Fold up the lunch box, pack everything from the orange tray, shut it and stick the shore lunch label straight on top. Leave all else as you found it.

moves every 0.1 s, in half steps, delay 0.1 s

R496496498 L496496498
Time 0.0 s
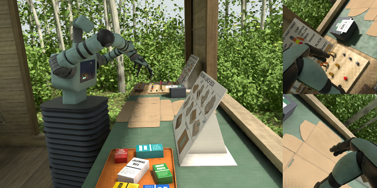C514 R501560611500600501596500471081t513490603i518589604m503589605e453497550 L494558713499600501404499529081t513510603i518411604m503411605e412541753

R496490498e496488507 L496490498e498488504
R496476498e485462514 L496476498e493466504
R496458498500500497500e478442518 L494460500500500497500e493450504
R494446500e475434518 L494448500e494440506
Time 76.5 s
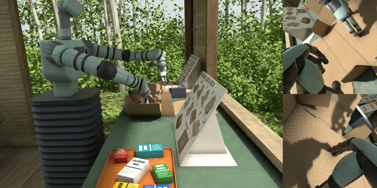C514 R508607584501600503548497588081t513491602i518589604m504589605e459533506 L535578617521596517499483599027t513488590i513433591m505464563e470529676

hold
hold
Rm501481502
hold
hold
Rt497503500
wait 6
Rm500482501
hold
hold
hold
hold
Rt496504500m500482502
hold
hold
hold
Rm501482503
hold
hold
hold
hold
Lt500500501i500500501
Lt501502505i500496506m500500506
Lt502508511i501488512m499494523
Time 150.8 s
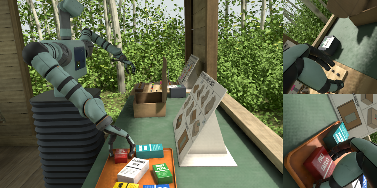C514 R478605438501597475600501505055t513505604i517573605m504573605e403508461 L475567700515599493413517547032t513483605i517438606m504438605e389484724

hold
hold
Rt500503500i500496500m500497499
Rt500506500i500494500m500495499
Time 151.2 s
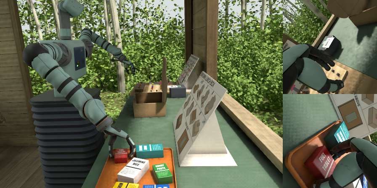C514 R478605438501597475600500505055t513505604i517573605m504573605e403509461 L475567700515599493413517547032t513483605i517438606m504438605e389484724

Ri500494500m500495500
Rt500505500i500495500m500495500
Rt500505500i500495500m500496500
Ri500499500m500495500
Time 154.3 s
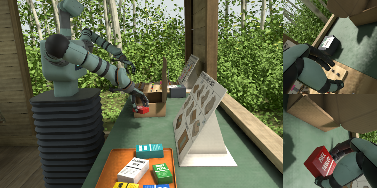C514 R498584515519597483567500575040t513513604i518564605m504565605e424503467 L475567700515599493413517547032t513483605i517438606m504438605e389484724

R519494598500470500500
R520494600501472499500
R521494601501470499500
R521496601500470500500
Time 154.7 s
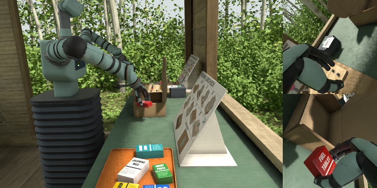C514 R503583538521597488548500588040t514513604i517565605m504565605e438505475 L475567700515599493413517547032t513483605i517438606m504438605e389484724

R523496602500470500500t500520496
R523494600501470499500
R523492597501470499500
R520492591501472499500
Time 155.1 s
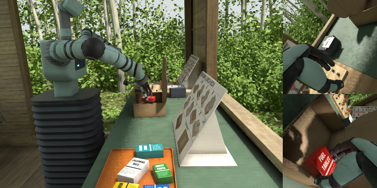C514 R509583562523597493526501597040t514513604i517565605m503565605e452507489 L475567700515599493413517547032t513483605i517438606m504438605e389484724

R516492584501472499500
R514490573501476499500
R510490560501480499500
R505494534501488499500
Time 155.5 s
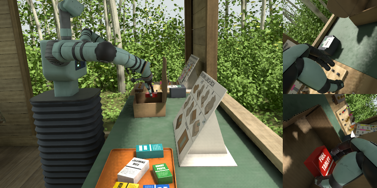C514 R514582583524597499503500600040t514513604i517565605m503565605e462514505 L475567700515599492413517547032t513483605i517438606m504438605e389484724

hold
hold
hold
hold
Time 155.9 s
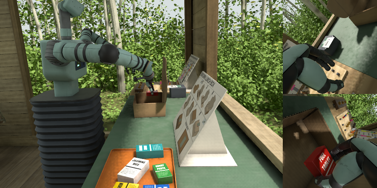C514 R514582586525597500500500600040t514513604i517565605m503565605e463515506 L475567700515599492413517547032t513483605i517438606m504438605e389484724

hold
hold
R499496496t499520496
hold
hold
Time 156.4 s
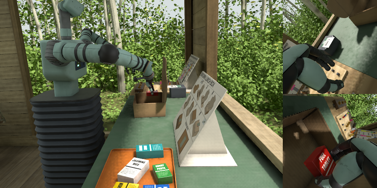C514 R514582586525597500500500600040t513513604i517565605m503565605e462515505 L475567700515599492413517547032t513483605i517438606m504438605e389484724

hold
R513522499500498500500
R527548499e508542529
R520564501500498500500
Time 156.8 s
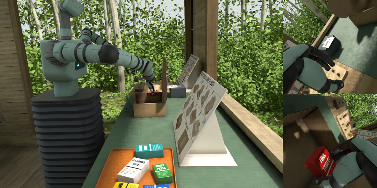C514 R516584586525597500499500600040t512513604i517565605m503565605e463517506 L475567700515599492413517547032t513483605i517438606m504438605e389484724

R506572500
R497568497
R496554496
R497536497t502520496
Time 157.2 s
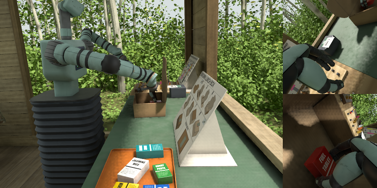C514 R518601586524597500498500600040t512513604i517565605m503565605e462530512 L475567700515599492413517547032t513483605i517438606m504438605e389484724

R499522499
R499510499
hold
hold
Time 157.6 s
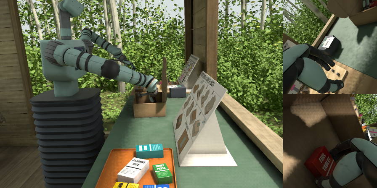C514 R519605586525597501498500600040t512513604i517565605m503565605e462533513 L475567700515599492413517547032t513483605i517438606m504438605e389484724

Rt501515498i500490499m500494499
Rt500505500i500497500m500498500
Rt500499500i500501500m500501500
Rt500499500
R499498499t500499500i500502500m500502500
Rt500498500i500503500m500503500
Rt500495500i500506500m500506500
Rt501494500i500506500m500506500
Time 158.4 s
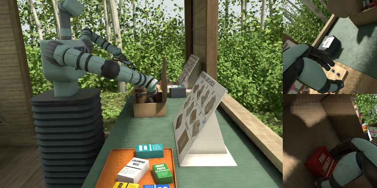C514 R519606586525597500498500600046t512509605i517568606m503568606e462533513 L475567700515599492413517547032t513483605i517438606m504438605e389484724

Rt501496500
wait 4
R497496500
hold
R499492499t500501500
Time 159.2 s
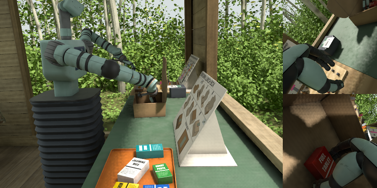C514 R519605586525597500498500600056t513505605i517573606m503573605e462533513 L475567700515599492413517547032t513483605i517438606m504438605e389484724

R499484499
R499460499
R497432500e509450486
R490412498e509432480
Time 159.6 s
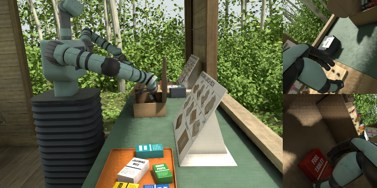C514 R519599586525597500498500600055t513505605i517573606m503573605e462530512 L475567700515599492413517547032t513483605i517438606m504438605e389484724

R480406497
R476426484500504500500
R477454464500512500500
R479474434501520501500
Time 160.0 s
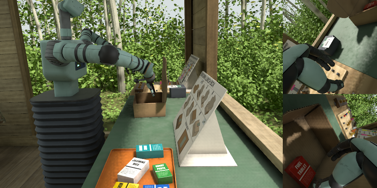C514 R515583584526597499501500600055t513505605i517573606m503573605e463516506 L475567700515599492413517547032t513483605i517438606m504438605e388484724

R481484410501526501500
R483490398499528501500e458462435
R483494392499530501500
R482494393500530500500
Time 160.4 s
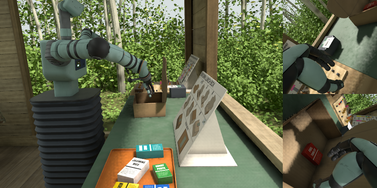C514 R512580563525597495521500598055t513506605i517573606m503573605e455507492 L475567700515599492413517547032t513483605i517438606m504438605e389484724

R480492398500530500500
R481486399500530503500
R481482399500530503500
R480484400500530500500
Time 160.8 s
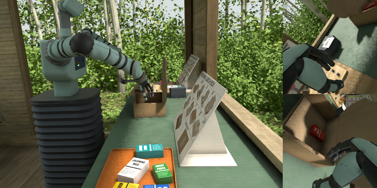C514 R508578540522597490543500590055t513506605i517573606m503573605e442502479 L475567700515599492413517547032t513483605i517438606m504438605e389484724

R477486400500528500500
R477488400499528501500
R477486400499530501500
R480486400500530500500
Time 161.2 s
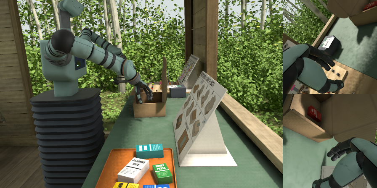C514 R503575517519597485562500579055t513506605i517573606m503573605e427498469 L475567700515599492413517547032t513483605i517438606m504438605e389484724

R480486400500530500500
R480486400499530501500
R480484398499530501500
R480484398499530499500
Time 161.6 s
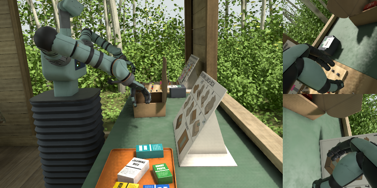C514 R498573495515597481578500562055t513506605i517573606m503573605e414495465 L475567700515599492413517547032t513483605i517438606m504438605e389484724

R480482400499528499500
R480484409499526501500
R484488425499524501500
R491492456
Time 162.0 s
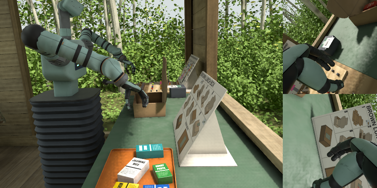C514 R493570473511597478590500544055t513506605i517573606m503573605e403493463 L475567700515599492413517547032t513483605i517438606m504438605e389484724

R498496486500504500500
hold
R499496501
hold
hold
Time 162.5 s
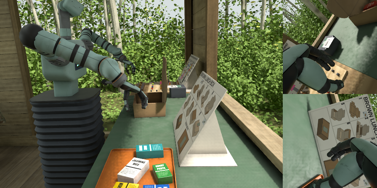C514 R493570470510597478591500541055t513506605i517573606m503573605e402492463 L475567700515599492413517547032t513483605i517438606m504438605e389484724

R497496503
hold
R499496501
hold
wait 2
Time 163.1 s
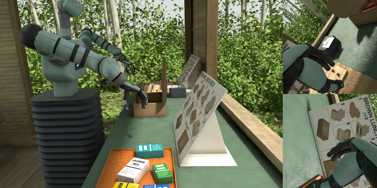C514 R493569470510597478591500541055t513506605i517573606m503573605e402492463 L475567700515599492413517547032t513483605i517438606m504438605e389484724

B500494502
B499483506
B498470511
B498460514
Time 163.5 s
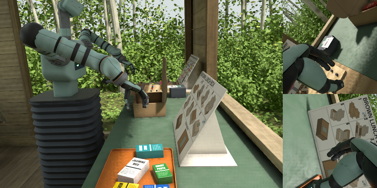C514 R494569468510597477591501542055t513506605i517573606m503573605e402492460 L474568698515599492413517546032t513483605i517438606m504438605e387484720

B498451517
B498443519
B498438521
B497437522
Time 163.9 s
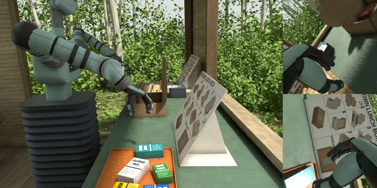C514 R499569450511597478588500547055t513506605i517573606m503573605e407492440 L465567678515599494410517541032t513483605i517438606m504438605e379484699

B497438522
B498441520
B498446518
B498454516
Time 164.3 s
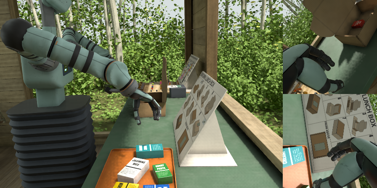C514 R505570430513597479585500553055t513506605i517573606m503573605e415492415 L458566656516599495408517535032t513483605i517438606m504438605e370484672

B498463513
B499474509
B499487504
hold
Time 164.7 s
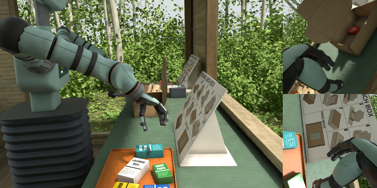C514 R510570420513597480583500555055t513506605i517573606m503573605e421492399 L454566643516599496407516532032t513483605i517438606m504438605e365484655

hold
R497494506
hold
hold
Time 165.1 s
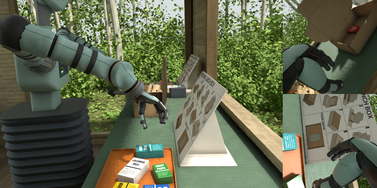C514 R510569421513597479583500555055t513506605i517573606m503573605e421492399 L454567645516599495407517532032t513483605i517438606m504438605e365484654

hold
hold
hold
hold
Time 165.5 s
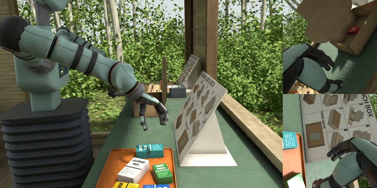C514 R510570420513597480583500555055t513506605i517573606m503573605e421492399 L454567644516599495407517532032t513483605i517438606m504438605e365484654

hold
R497504500e499510499 L499504499e499510501
R499520499e499532496 L499518499e496528501
R499536499e499548496 L499532499e494544500
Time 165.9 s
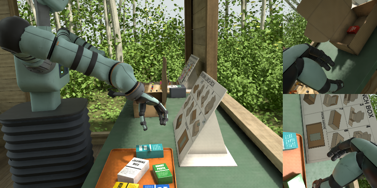C514 R510570421513597479583500555055t513506605i517573606m503573605e421493398 L454568644516599495407517532032t513483605i517438606m504438605e365485654

R499538499e497550497 L500536500e494550497
R499528499e494542497 L499530501e490548495
R497512500e494526497 L496514501e487532495
R496498501e496510498 Le493512498
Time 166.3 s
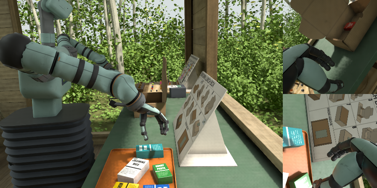C514 R510579420513597479583501555055t513506605i517573606m503573605e420503398 L455576644516599495407516532032t513483605i517438606m504438605e364495653

hold
hold
hold
R500498497500502500500
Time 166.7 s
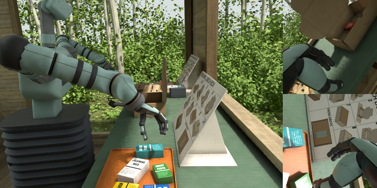C514 R510578421513597479583500555055t513506605i517573606m503573605e420504397 L454576644516599495407517532032t513483605i517438606m504438605e363496653

R496500484500510500500
R492504469500520500500
R493506460500526500500
R493506460500528500500
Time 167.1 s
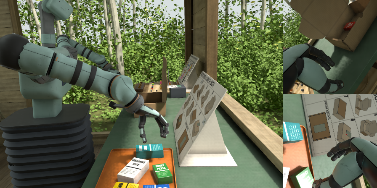C514 R509579416511597478589500546055t513506605i517573606m503573605e419504397 L454576644516599495407517532032t513483605i517438606m504438605e363496653

R493506460499528499500
R494506459499528499500
R495504463500524500500
R495504472500520500500
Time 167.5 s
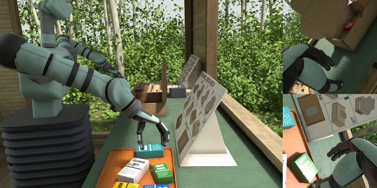C514 R507581407506597476596500527055t513506605i517573606m503573605e418503397 L454576644516599495407517532032t513483605i517438606m504438605e363496653

R495500483
hold
hold
hold
R518534508500502500500t500501500i500499500m500499500
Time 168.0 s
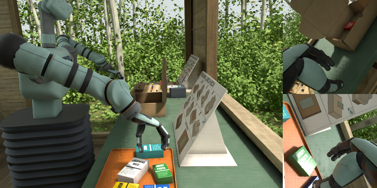C514 R507582403505597476598500520055t513506605i517573606m503573605e417503397 L454576644516599495407517532032t513483605i517438606m504438605e363496653

R535570514
R529576511500502500500
R515566505
R504554502
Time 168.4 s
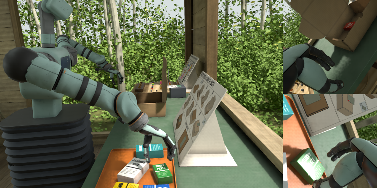C514 R512594405504597476598501519054t513506605i517572606m503573606e424513397 L454576644516599495407517532032t513483605i517438606m504438605e363496653

R499542501499500499500
R497522500
R497506500
hold
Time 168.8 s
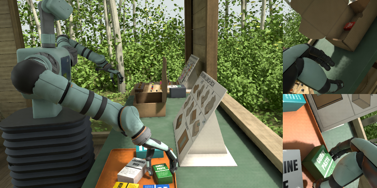C514 R513603405504597476598500519054t513506605i517572606m503572606e427520397 L454576644516599495407517532032t513483605i517438606m504438605e363496653

hold
hold
hold
R499496499
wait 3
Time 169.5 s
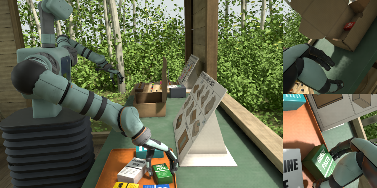C514 R513603405504597476598500519054t513506605i517572606m503572606e427520397 L454576644516599495407517532032t513483605i517438606m504438605e363496653

Rt500505500i500496500m500495500
hold
Ri500496500m500495500
Rt500504500i500496500m500495500
Rt500504500i500495500m500494500
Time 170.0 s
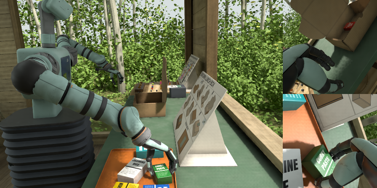C514 R513603405504597476598500519045t513511605i517568606m503568606e427520397 L454576644516599495407517532032t513483605i517438606m504438605e363496653

Rt500499500i500495500m500499500
Rt500503500i500498500m500499500
Rt500511499i500495499m500497499
Rt501519497i500491498m500494498
Rt501520496i500489498m500493498
Rt501521496i500487498m500492498
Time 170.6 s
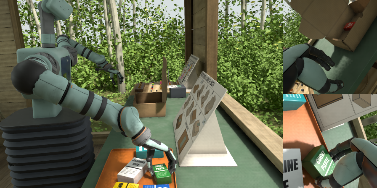C514 R513604405504597476598500519040t513512605i517565605m503565605e427520397 L454576644516599495407517532032t513483605i517438606m504438605e363496653

R497482500
R497458500t501520496
R497434500
R496416501
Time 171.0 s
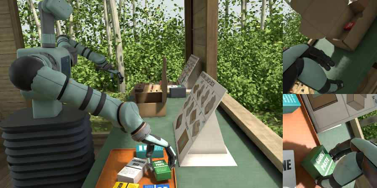C514 R513598405504597475598500519040t513513605i518565605m503565605e426518397 L454576644516599495407517532032t513483605i517438606m504438605e363496653

R497428514500498500500
R499460537500492500500
R501484562500484500500
R503492588500480500500
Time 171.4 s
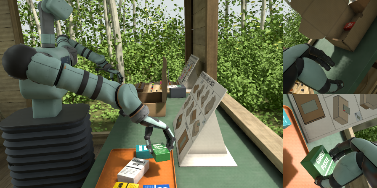C514 R512586411506597475597500523040t513513605i518565605m503565605e423510397 L454576644516599495407517532032t513483605i517438606m504438605e363496653

R501494603501478501500
R499494606501476501500
R496496606500474500500 L497496500
R497496607501474499500
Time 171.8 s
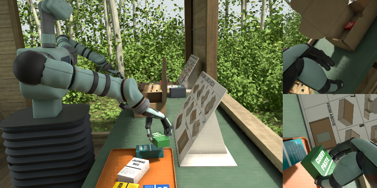C514 R514586434509597477592501540040t513513605i518565605m503565605e428515398 L454576644516599495407517532032t513483605i517438606m504438605e363496653

R498498609501476499500e546530520
R500498608500476500500
R499496606501476501500
R496492603501476501500
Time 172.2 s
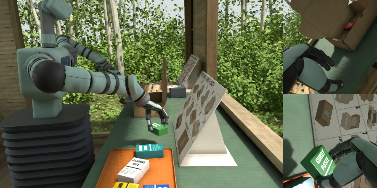C514 R514586458514597479583501556040t513513605i518565605m503565605e438522402 L454576644516599495407517532032t513483605i517438606m504438605e363496653

R496490600501478499500
R497490602501478499500
R499492603500476500500
R497492605500474500500
